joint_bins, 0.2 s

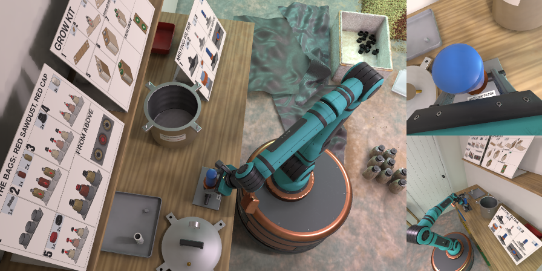R joints -68 -19 125 -39 58 -105, 341 385 81, 61 11 -78, 17 -99 -1, 74. Base. Camera 136 876 1546, 20 -40 -89, -87 -49 2

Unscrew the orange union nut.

124 147 112 131 175 192 171 128 128 128
